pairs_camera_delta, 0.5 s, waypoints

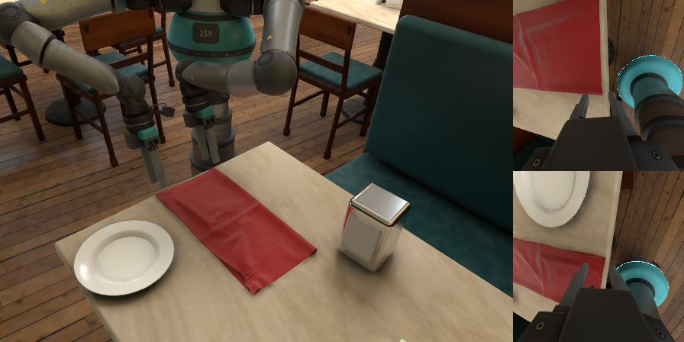R -244 24 975, 18 91 38, -65 -18 74, 40. L -124 -38 1064, 18 90 40, -66 -19 72, 38. Camera 1429, 5 -78 -62

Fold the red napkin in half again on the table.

R: position x=+5 y=+7 z=+10 rotation rx=+0.0 ry=+0.0 rz=+0.1 | L: position x=-6 y=+13 z=+4 rotation rx=+0.1 ry=-0.2 rz=+0.0 grip=+5
